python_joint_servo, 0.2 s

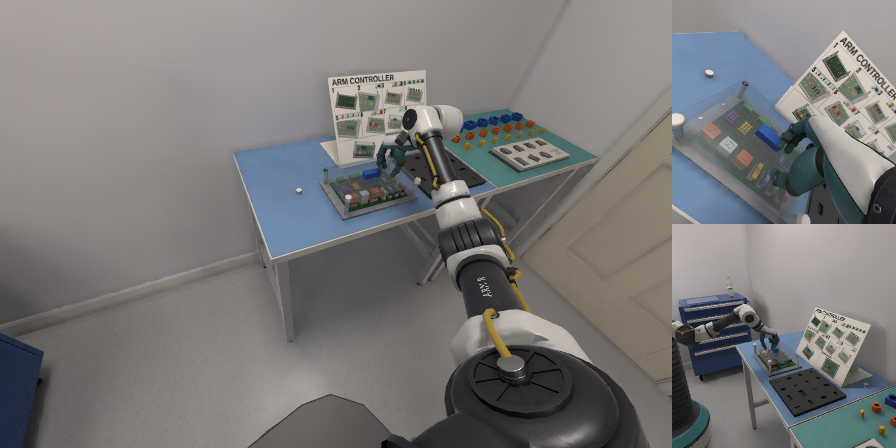R joints 48 51 67 51 -77 -16, 561 -607 113, 1 0 -100, 100 -5 1, 31, tips 15 24 124, 24 70 126, 6 70 125, -10 40 66, -22 39 59. Torso joints 221. Base. Head -36 40. Camera 135 -56 574, 51 -45 -73, -58 -81 9
arm.servo_j([0.844, 0.895, 1.162, 0.897, -1.347, -0.280])
arm.gripper.move(0.031)
arm.move_thumb(0.015, 0.024, 0.124)
arm.move_index(0.024, 0.070, 0.126)
arm.move_middle(0.006, 0.070, 0.125)
arm.move_ring(-0.010, 0.040, 0.066)
arm.move_little(-0.022, 0.039, 0.059)
torso.move(0.221)
base.move(0.000, 0.000, 0.000)
head.move(-0.627, 0.697)

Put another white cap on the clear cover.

arm.servo_j([0.870, 0.814, 1.204, 0.805, -1.377, -0.226])
arm.move_thumb(0.015, 0.023, 0.124)
arm.move_index(0.024, 0.071, 0.126)
arm.move_little(-0.021, 0.039, 0.059)
